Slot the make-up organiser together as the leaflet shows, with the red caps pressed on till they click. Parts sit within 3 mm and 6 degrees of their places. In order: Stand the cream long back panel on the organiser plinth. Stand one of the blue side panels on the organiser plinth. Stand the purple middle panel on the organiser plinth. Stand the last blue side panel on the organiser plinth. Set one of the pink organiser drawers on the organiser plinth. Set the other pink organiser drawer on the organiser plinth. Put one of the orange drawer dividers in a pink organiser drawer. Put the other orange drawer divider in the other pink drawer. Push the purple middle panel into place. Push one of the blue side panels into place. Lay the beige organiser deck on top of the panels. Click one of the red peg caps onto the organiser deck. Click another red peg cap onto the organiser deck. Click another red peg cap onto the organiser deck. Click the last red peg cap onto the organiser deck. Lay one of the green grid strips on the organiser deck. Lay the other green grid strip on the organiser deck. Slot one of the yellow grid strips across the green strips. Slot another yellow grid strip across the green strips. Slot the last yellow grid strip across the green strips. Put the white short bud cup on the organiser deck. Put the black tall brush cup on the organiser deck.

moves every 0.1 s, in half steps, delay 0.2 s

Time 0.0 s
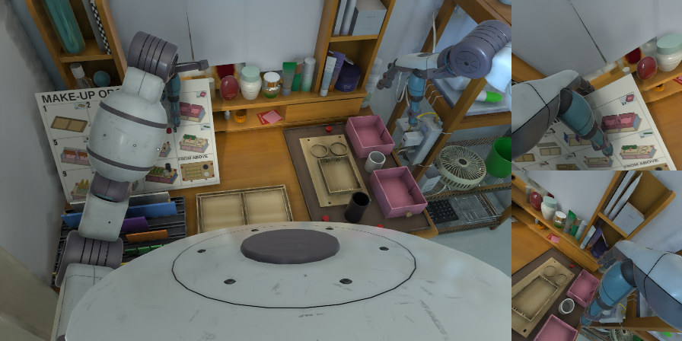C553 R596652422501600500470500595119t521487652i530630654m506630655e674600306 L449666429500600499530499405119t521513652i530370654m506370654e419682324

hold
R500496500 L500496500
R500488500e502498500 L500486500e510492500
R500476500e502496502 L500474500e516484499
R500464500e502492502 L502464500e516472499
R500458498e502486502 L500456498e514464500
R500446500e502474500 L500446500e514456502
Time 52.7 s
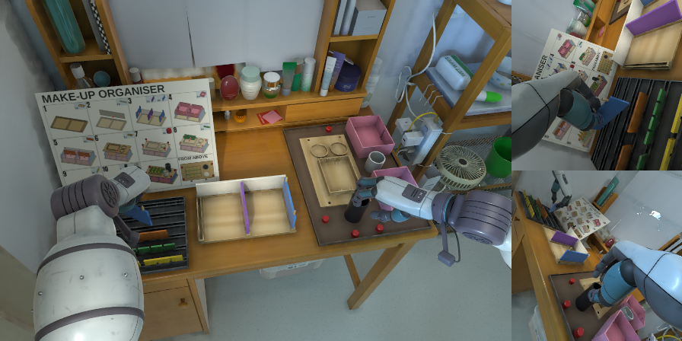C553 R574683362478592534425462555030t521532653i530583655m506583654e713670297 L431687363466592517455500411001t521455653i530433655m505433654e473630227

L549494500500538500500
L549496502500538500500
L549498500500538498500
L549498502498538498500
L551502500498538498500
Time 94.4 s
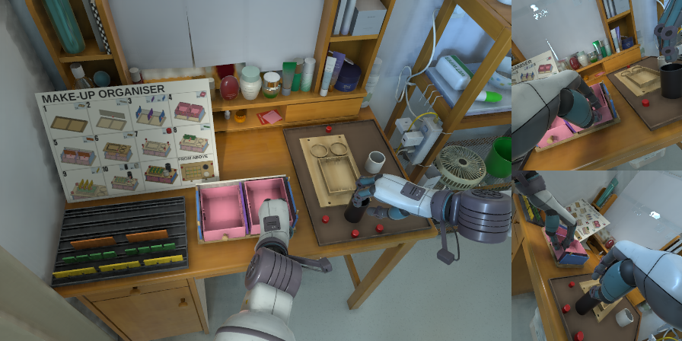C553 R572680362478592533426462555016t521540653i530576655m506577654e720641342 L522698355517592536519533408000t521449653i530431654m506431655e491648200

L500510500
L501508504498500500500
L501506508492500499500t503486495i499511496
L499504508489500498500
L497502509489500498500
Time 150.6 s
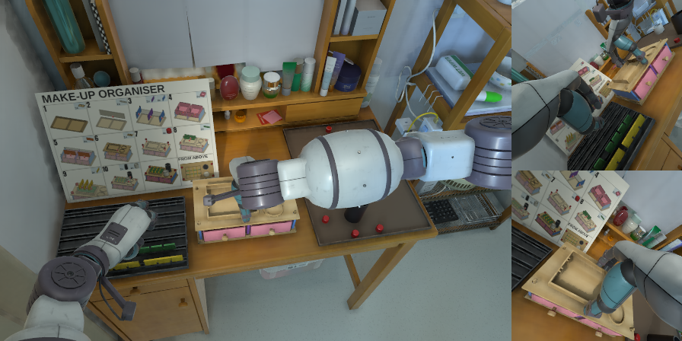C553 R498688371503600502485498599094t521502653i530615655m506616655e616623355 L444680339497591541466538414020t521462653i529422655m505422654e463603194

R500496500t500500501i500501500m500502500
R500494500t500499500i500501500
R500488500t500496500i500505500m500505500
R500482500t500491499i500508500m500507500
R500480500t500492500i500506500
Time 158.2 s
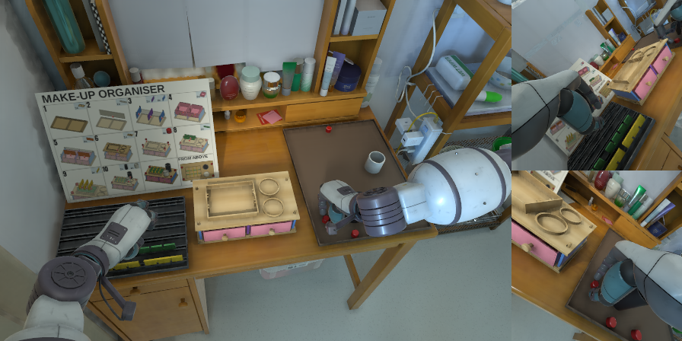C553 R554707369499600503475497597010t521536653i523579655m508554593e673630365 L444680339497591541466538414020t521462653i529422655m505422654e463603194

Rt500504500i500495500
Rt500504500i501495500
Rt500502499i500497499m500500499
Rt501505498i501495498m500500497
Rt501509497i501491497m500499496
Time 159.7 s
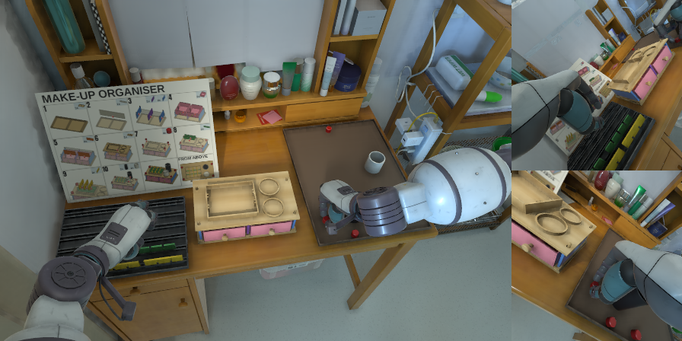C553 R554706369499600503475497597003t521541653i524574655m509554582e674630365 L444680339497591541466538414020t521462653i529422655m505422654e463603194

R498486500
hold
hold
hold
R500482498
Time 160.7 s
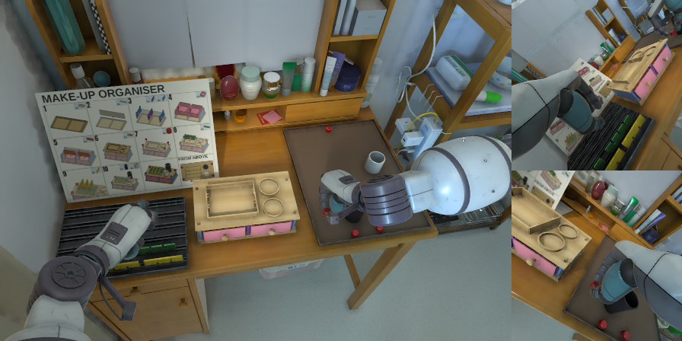C553 R552693368499600503475497597003t521541653i524574655m509555579e673627367 L444680339497591541466538414020t521462653i529422655m505422654e463603194

R424464484e421494499
R431484485e428498493
R449502488
R469504495
R486506498
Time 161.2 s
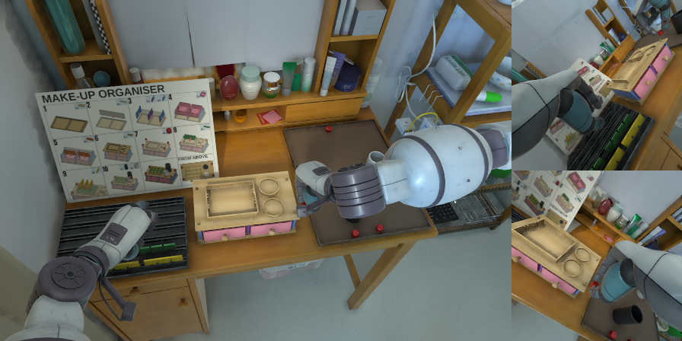C553 R534683364499600503475497597003t521541653i524574655m509555579e655624368 L444681339497591541466537414020t521462653i529422655m505422654e463603194

hold
hold
hold
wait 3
R500502498504500501500
R498504498506500501500
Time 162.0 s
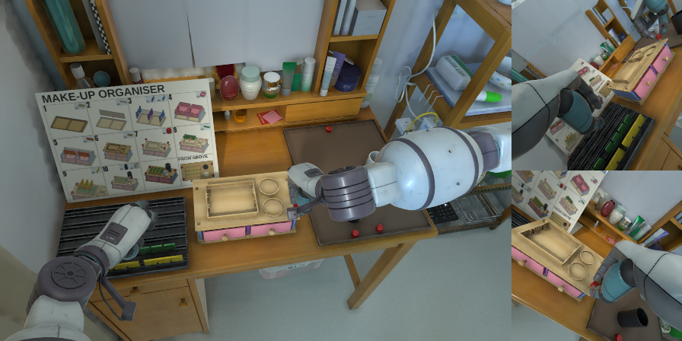C553 R531684364499600503475497597003t521541653i524574655m509555579e651625367 L444680339497591541466538414020t521462653i529422655m505422654e463603194

R497506496506500501500
hold
R500504498502500500500
hold
R500504498
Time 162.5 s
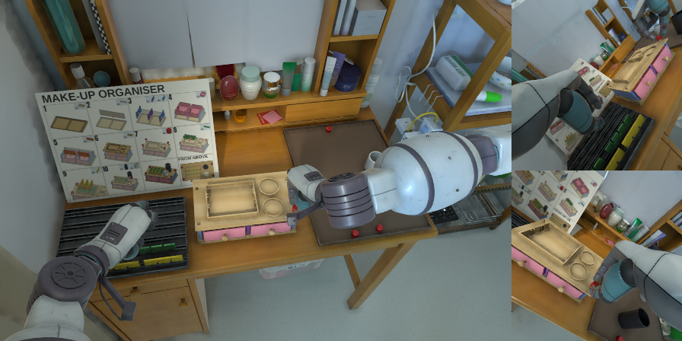C553 R531685364498600507475493597003t521541653i524574655m509555579e650625367 L444680339497591541466538414020t521462653i529422655m505422654e463603194

R500504500
R500506500
R500506500
R500508500
R500508500
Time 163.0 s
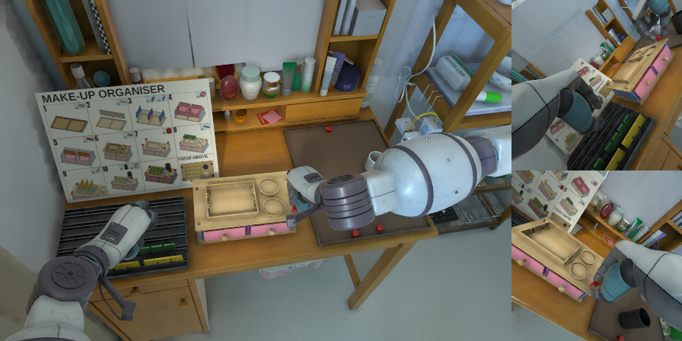C553 R531686363498600507475492597003t521541653i524574655m509555579e650626366 L444680339497591541466538414020t521462653i529422655m505422654e463603194

R500506500
hold
hold
R500502500t502510497i501491497m500500499
R500506500i501490497
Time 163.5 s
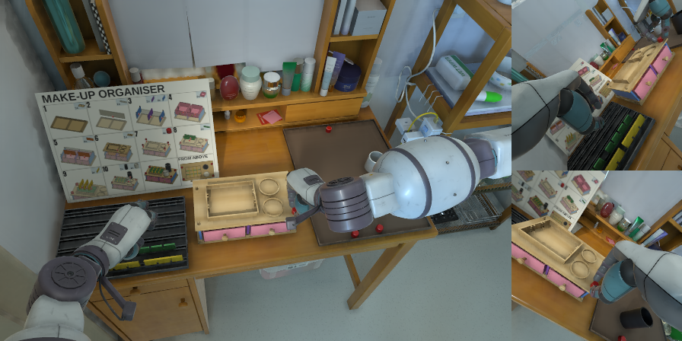C553 R531687363498600507475492597003t521541653i524574655m509555579e650627366 L444680339497591541466538414020t521462653i529422655m505422654e463603194

R500508500t502512497i502489497
R500508500
R500508500
R500506500t502511497i502488496
R500502500e499494504
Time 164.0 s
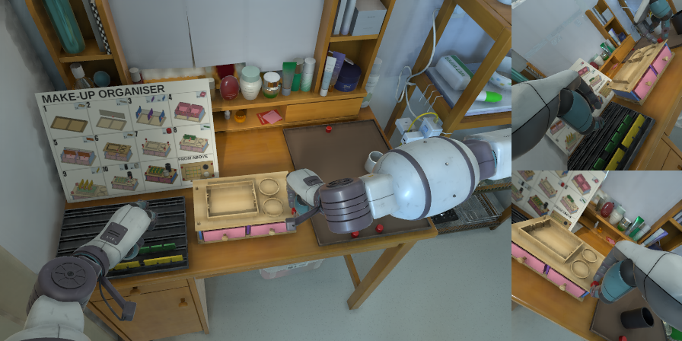C553 R531688363498600508475492597003t522542653i524575655m509555579e650627366 L444680339497591541466538414020t521462653i529422655m505422654e463603194

R500498500
R500494500
R500492500
hold
hold
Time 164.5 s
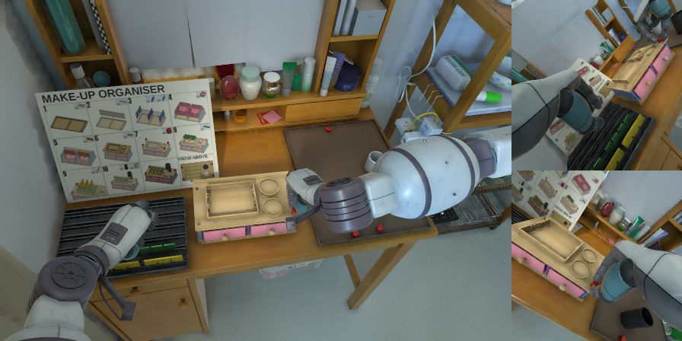C553 R531687363498600507475493597003t522542653i524574655m509555579e650626366 L444681339497591541466538414020t521462653i529422655m505422654e463603194

hold
hold
hold
R500504500
R500506500t502508498i501491497
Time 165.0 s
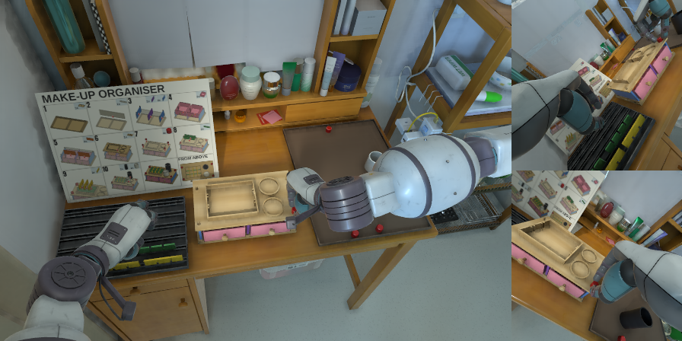C553 R531687363498600507475492597003t522542653i524574655m509555579e650626366 L444680339497591541466538414020t521462653i529422655m505422654e463603194

Rt500503499i500497499
R500498500t500499500i500501500
hold
R500498500t500499500i500501500
R500496500t500499500
R502494500i500501500
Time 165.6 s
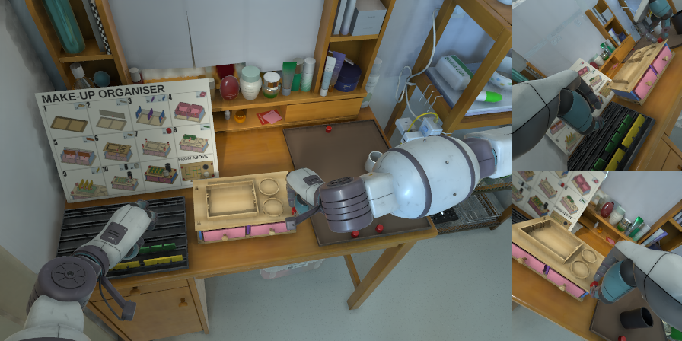C553 R531687363498600507475492597005t522540653i524576655m509555579e650626366 L444680339497591541466538414020t521462653i529422655m505422654e463603194

R510484498500498500500t500496500i499504500m500500501
R520476497500494500500t500495500i499506500m500500502
R532480497500482500500t500495500m500499509
R542496497500470500500m500499506e567474524
R544504497498462500500m500497506e575470524
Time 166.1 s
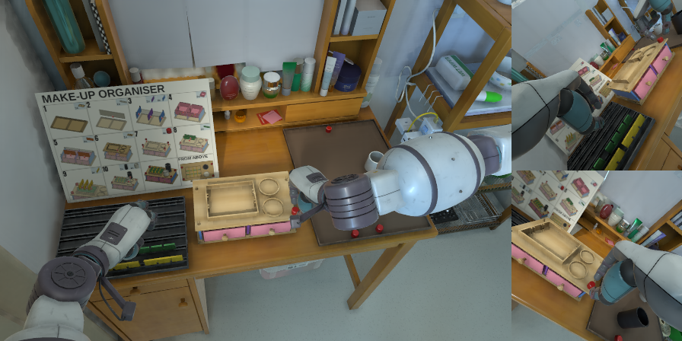C553 R533684363498600508473492596010t521537653i523580655m509555579e652625367 L444680339497591541466538414020t521462653i529422655m505422654e463603194

R542506497498462500500m500500506e576470520
R540510496498462500500m500500506e575474514
R540512496498460500500m500502505e573472512
R540512496496460501500e573470512
R540512496496460501500e568468509
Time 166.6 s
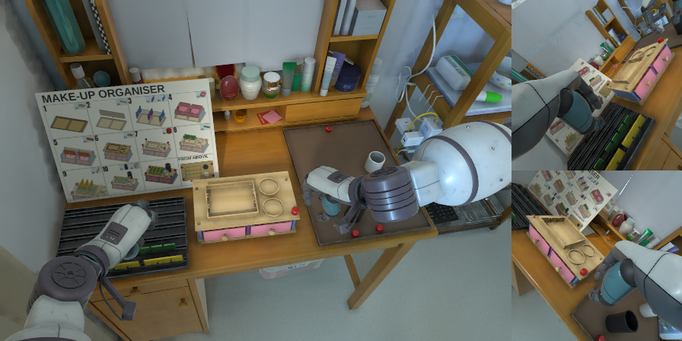C553 R543685362496600507445492583013t521534653i523583655m509553590e670618373 L444680339497591541466538414020t521462653i529422655m505422654e463603194

R540512496498460500500e564468508
R540512498498460500500e560464507
R540516498496462501500e556464507
R538514498496462501500
R538516496498460498500
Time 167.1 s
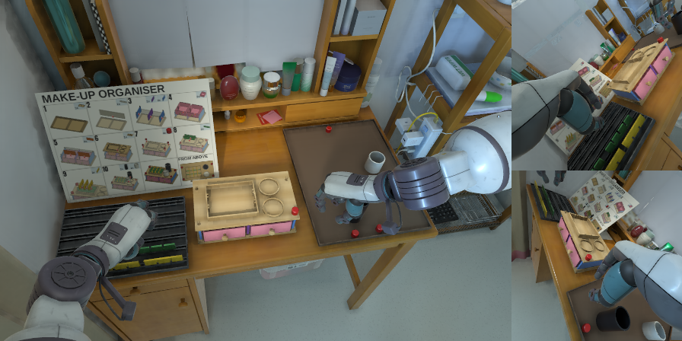C553 R554688361495600505418494557014t521534653i523583655m509555593e687610375 L444681339497591541466538414020t521462653i529422655m505422654e463603194

R538516496498460498500
R536516498498460500500
R536516498498460500500
R536518498498462498500e501434518
R534520497498462498500e485424523
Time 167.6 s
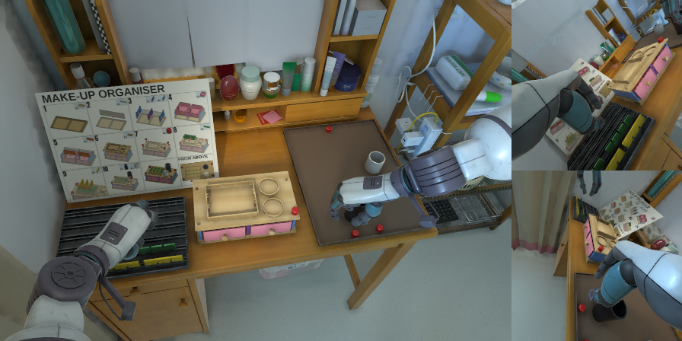C553 R564692360495600502403495525014t521534653i523583655m509555593e697599377 L444680339497591541466538414020t521462653i529422655m505422654e463603194

R530520497498464498500
R526520500498468498500
R520520501498478498500
R516520501498486498500
R510514500
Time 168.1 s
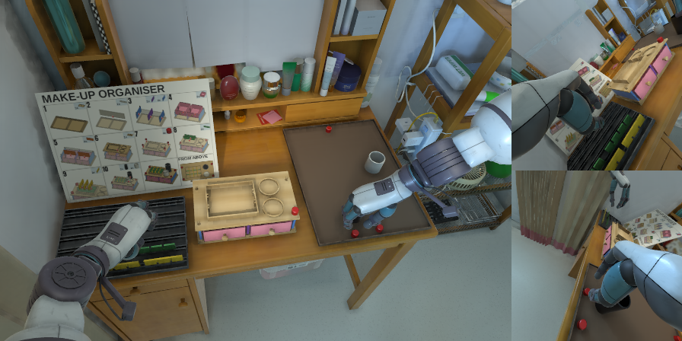C553 R572698359496600501400496491014t521534653i523583655m509555593e694582382 L444681339497591541466538414020t521462653i529422655m505422654e463603194

R502504502500498500500
hold
hold
hold
hold
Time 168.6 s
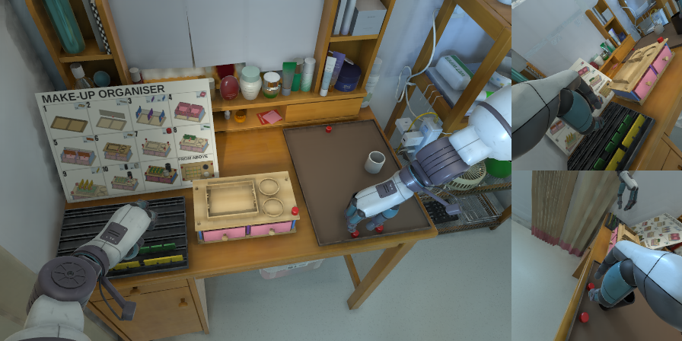C553 R575700359496600500401496485014t521534653i523583655m509555593e691578383 L444680339497591541466538414020t521462653i529422655m505422654e463603194

R498518498
R496536499
R498538498
R500526500
R500512500500500500500
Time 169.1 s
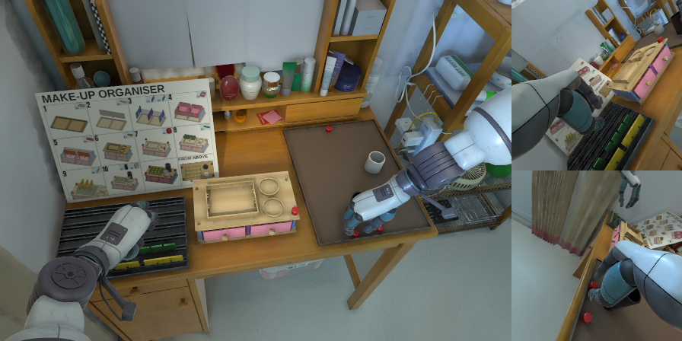C553 R574706358496600499401496485014t521534653i523583655m509555593e689583383 L444681339497591541466538414020t521462653i529422655m505422654e463603194

hold
R500500500
hold
hold
hold
R500502500
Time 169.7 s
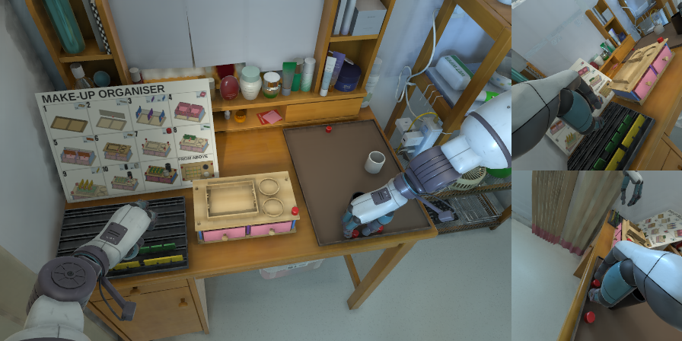C553 R574708359496600499401496485014t521534653i523583655m509555593e689584383 L444680339497591541466538414020t521462653i529422655m505422654e463603194

R500506500
hold
hold
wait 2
R500502500t500502501i500496500
R500500500t500504500i500494500
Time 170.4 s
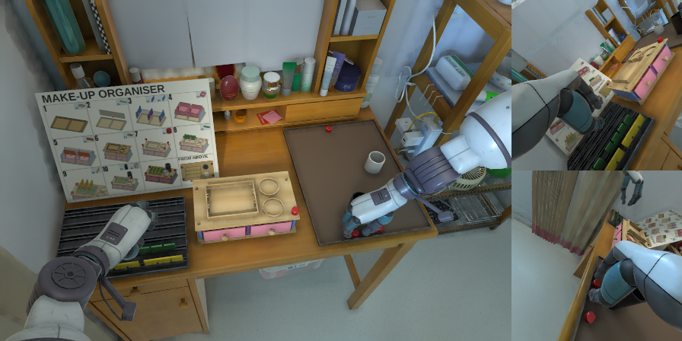C553 R574708359497600499401497485014t521534653i523583655m509555593e688584383 L444680339497591541466538414020t521462653i529422655m505422654e463603194

Ri500494500
Rt500506500i501494500
R500500500t500505500i501494500
Ri501494500
hold
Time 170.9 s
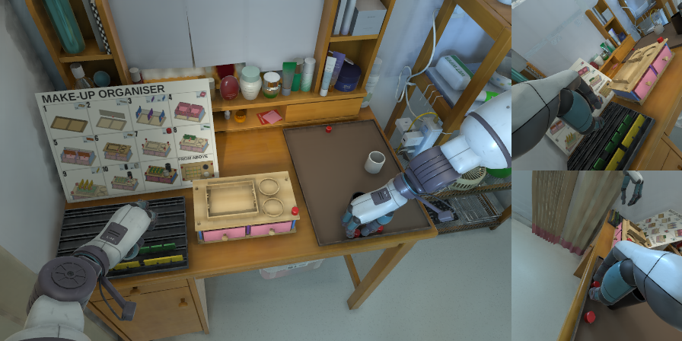C553 R574708359497600499401497485007t521538653i524575655m509555593e688584383 L444680339497591541466538414020t521462653i529422655m505422654e463603194

R500500500t500504499i500496499
R500492500t501508498i501493497m500500497
R500484500t501511497i501490496m500499496
R500480500
R500484500t501511497i502490497m500500496
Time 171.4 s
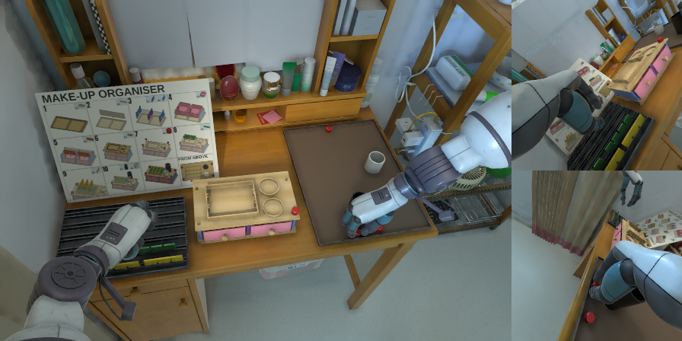C553 R574706358496600499401496485003t521540653i524572655m509555590e689583383 L444680339497591541466538414020t521462653i529422655m505422654e463603194

Rm500500496
R500496500m500500496
R500500500m500500496
hold
R500496500m500500496
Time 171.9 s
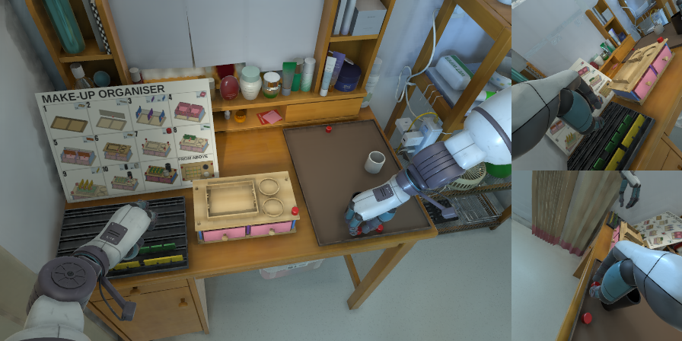C553 R574704358496600499401496485002t521541653i525573655m509554585e689581383 L444680339497591541466538414020t521462653i529422655m505422654e463603194

R500478500
R496454503m500501497
R485428508500502500500
R476412514500508498500
R470426517500520498500
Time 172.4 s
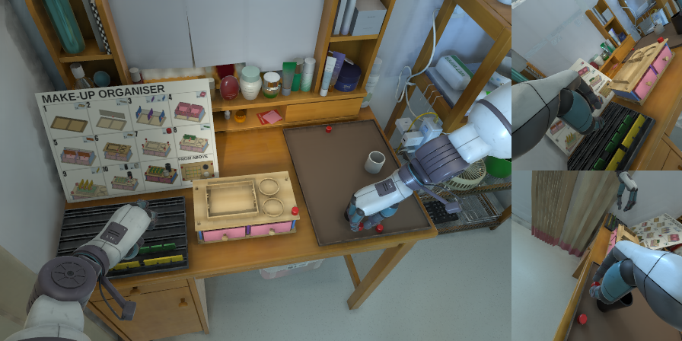C553 R573695359496600500401496486003t521541653i525573655m509555580e690574384 L444680339497591541466538414020t521462653i529422655m505422654e463603194

R471452519498530498500e529530491
R471470523498536500500e525554490
R466472528500538502500e515554492
R464482526502540500500e501554494
R460486527502540500500e487550494
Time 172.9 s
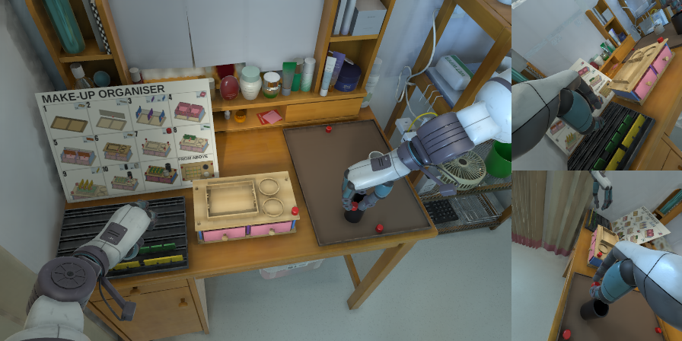C553 R566681364497600499400497509003t521541653i525573655m509555580e694575383 L444680339497591541466538414020t521462653i529422655m505422654e463603194

R456488527502538500500e477546496
R457496525502538500500e467544497
R458502527502538500500e461542498
R458500529502538502500t503510498m500500499e455536499
R458502527502538500500e451534498
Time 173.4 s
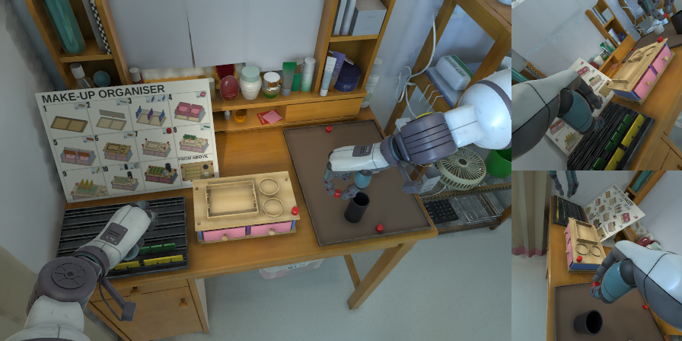C553 R555678371498600501410498543003t521541653i525573655m509555580e689587382 L444681339497591541466538414020t521462653i529422655m505422654e463603194

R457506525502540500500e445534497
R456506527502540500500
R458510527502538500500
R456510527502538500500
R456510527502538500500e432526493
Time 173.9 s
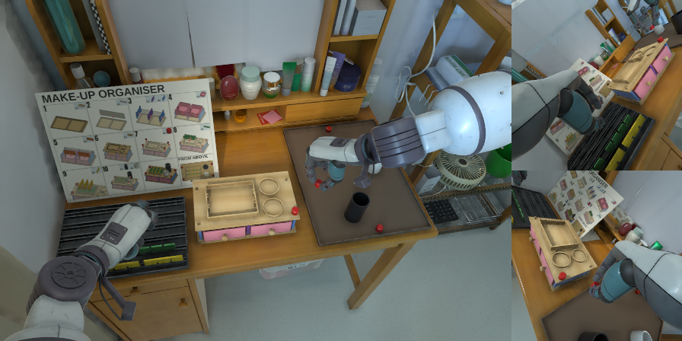C553 R544679379497600501431497572003t522540654i525573655m509555579e676596381 L444680339497591541466537414020t521462653i529422655m505422654e463603194

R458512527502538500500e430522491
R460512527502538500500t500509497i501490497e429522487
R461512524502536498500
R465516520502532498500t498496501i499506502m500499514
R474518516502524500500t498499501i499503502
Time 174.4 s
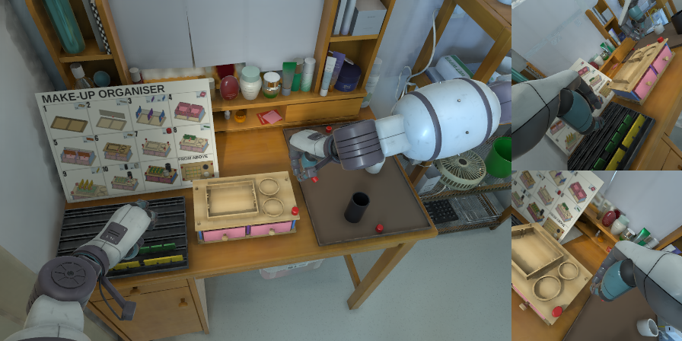C553 R532681387498600502463497593000t523548652i525564653m509555579e656603378 L444680339497591541466538414020t521462653i529422655m505422654e463603194

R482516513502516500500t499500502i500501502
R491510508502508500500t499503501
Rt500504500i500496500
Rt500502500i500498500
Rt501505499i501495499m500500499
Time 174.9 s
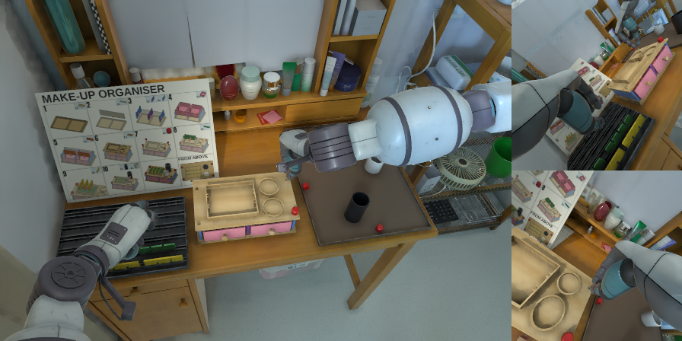C553 R528684390499600503475497597000t521548653i525567655m509554592e649607376 L444680339497591541466538414020t521462653i529422655m505422654e463603194

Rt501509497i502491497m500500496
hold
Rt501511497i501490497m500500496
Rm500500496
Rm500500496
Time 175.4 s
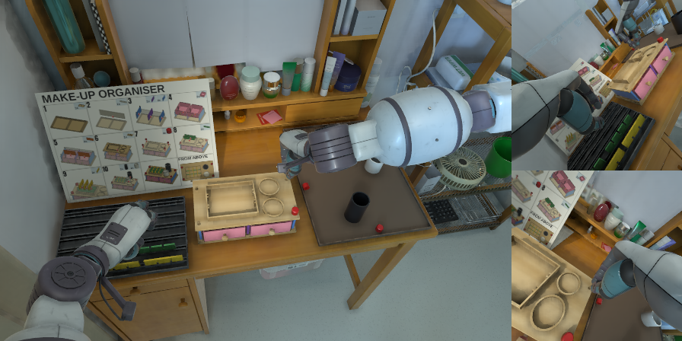C553 R528684390499600503475497597000t521550653i525565655m509554588e649607376 L444680339497591541466538414020t521462653i529422655m505422654e463603194

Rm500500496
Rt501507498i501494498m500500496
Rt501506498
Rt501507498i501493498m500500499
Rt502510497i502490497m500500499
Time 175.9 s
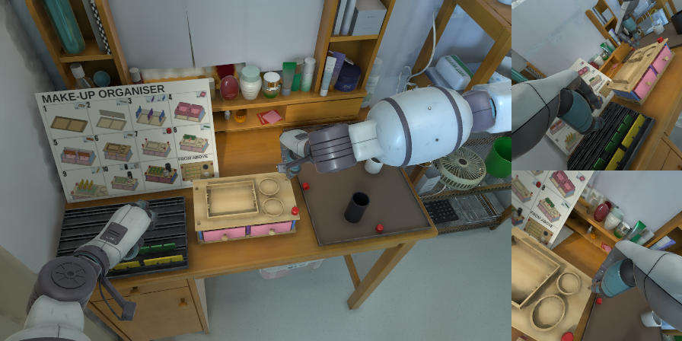C553 R528684390499600503475497597000t521550653i525565655m509555583e649607376 L444680339497591541466538414020t521462653i529422655m505422654e463603194

R502498498m500501499
R515488492500502500500t501504498i501496498m500500502
R532478483498504498500t500493500i498509501m500500507
R558474470496504499500t500485500i497517501m500500508e547486513
R578474457494506499500t500486500i497519501m500501508e563486514
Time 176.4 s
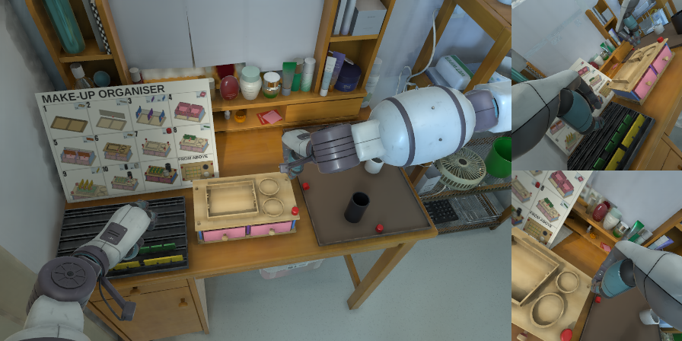C553 R530682389499600503476497597000t521548653i526564655m509555583e650607376 L444681339497591541466538414020t521462653i529422655m505422654e463603194

R589476451491508497500i498514499m500500505e573492511
R593480448491508497500i499506499e574496506
R593482448491508497500i500502499e573496502
R593486448491506495500e573498500
R593490448491506495500e572498496
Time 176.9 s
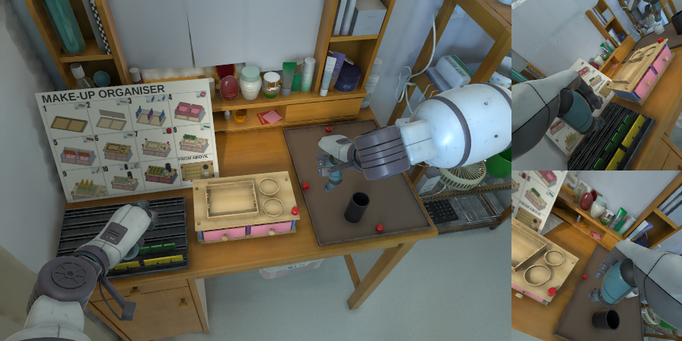C553 R551676377499600498482502598014t521534653i523582655m509555592e667604379 L444680339497591541466538414020t521462653i529422655m505422654e463603194

R595498448491508495500e574502492
R593508448491508497500e573506488
R589528451491508497500e570514485
R574558460491508497500e558528481
R554578471491508497500e541536477
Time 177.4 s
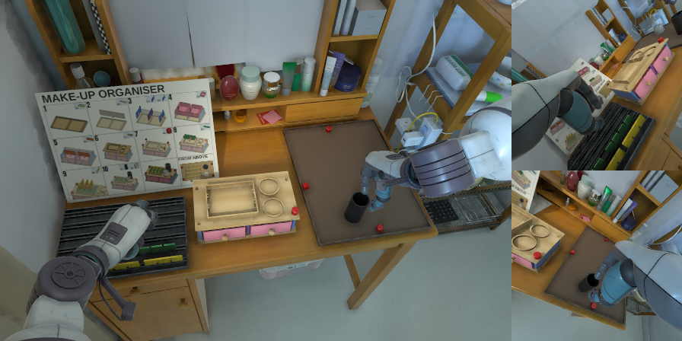C553 R576676363500600492488508599015t521533653i523582655m509555592e687605377 L444680339497591541466538414020t521462653i529422655m505422654e463603194

R532590483491506497500e521540478
R515584493493506497500e507536481
R506566497496504499500e500528486
R502542498498504500500e498518490
R502522498
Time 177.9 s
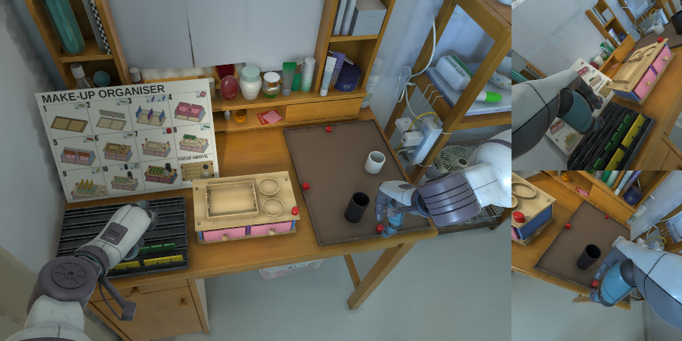C553 R586696358501599485495515599015t521533653i523582655m509555592e696614372 L444680339497591541466538414020t521462653i529422655m505422654e463603194

hold
R500500502
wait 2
R500500500
R502500502
R508506513
R516512526
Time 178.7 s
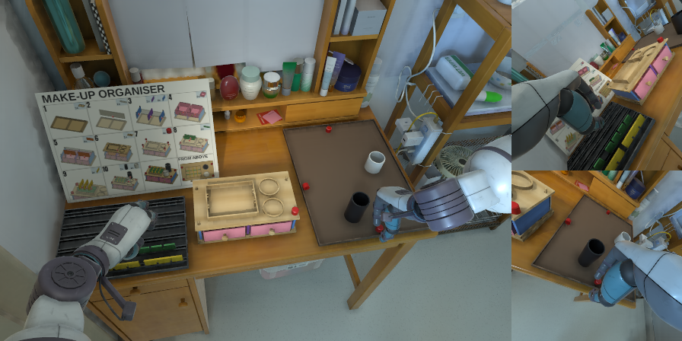C553 R586700358501599485496515599015t521533653i523582655m509555592e696616370 L444680339497591541466538414020t521462653i529422655m505422654e463603194

R519522529
R516528524
R508526513
R503520504e500500500
Re496498503
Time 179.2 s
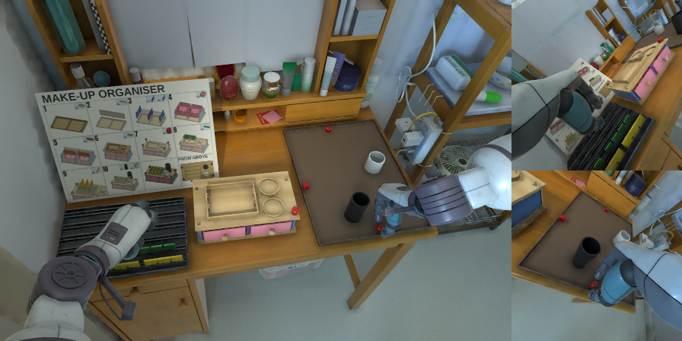C553 R590705363501599484496516599015t521533653i523582655m509555592e700616369 L444680339497591541466538414020t521462653i529422655m505422654e463603194

hold
hold
hold
Rt500503500i500499500
Rt500506500i500496500
R500500500
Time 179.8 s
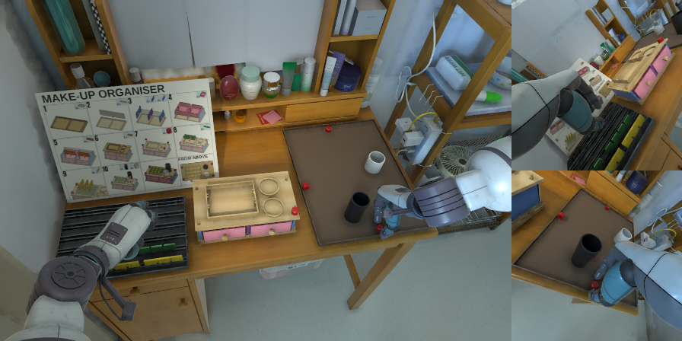C553 R590706363500599485496515599015t521533653i523582655m509555592e700616369 L444680339497591541466538414020t521462653i529422655m505422654e463603194

Rt500505500i500496500
Rt500505500i500495500
Rt500505500
Rt500505500i500495500
Rt500501499i500498499
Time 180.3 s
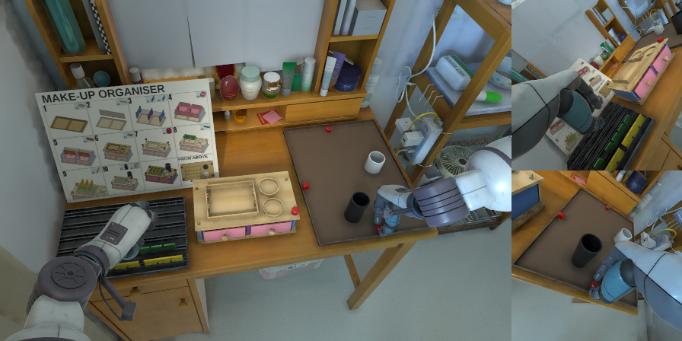C553 R590706363501599485496515599005t521540653i523578655m509555592e700616369 L444680339497591541466538414020t521462653i529422655m505422654e463603194

Rt501504498i501495498m500500498
Rt501505498i501495498m500499496
Rt501506498
Rm500500496
Rm500500496
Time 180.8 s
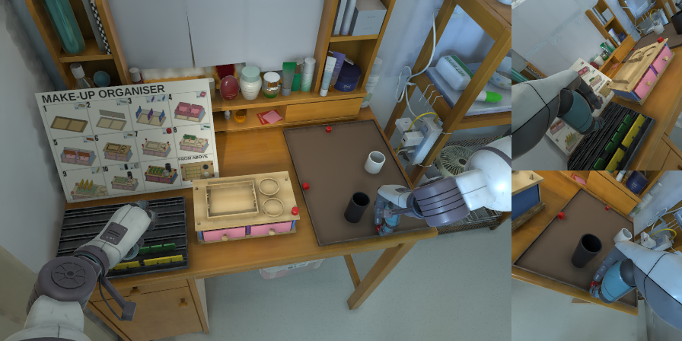C553 R590706363501599485496515599002t521542653i524575654m509554590e700616369 L444680339497591541466538414020t521462653i529422655m505422654e463603194

R495500507m500500496
R490500514m500500496
R487500518
R487500520m500501497
R487500518
